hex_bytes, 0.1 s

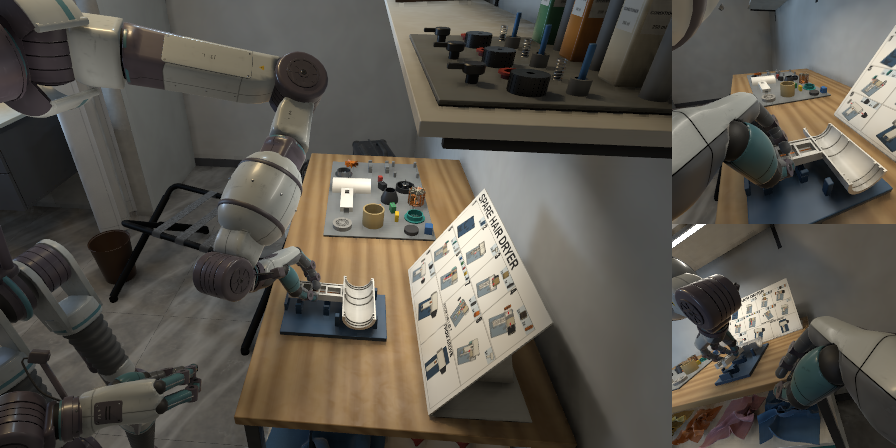R -272 661 481, 40 50 77, 91 -25 -32, 6, tips 22 45 153, 30 71 155, 6 71 154. L -44 652 703, 55 83 9, -11 18 -98, 21, tips 23 -44 152, 29 -71 151, 5 -98 156. Base. Camera 728, 1 56 83, 100 -2 0

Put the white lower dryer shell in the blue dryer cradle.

800800800800800800F268008008008008008008008008007F780C7FC80982380CF34800800800800800800800800800800800800
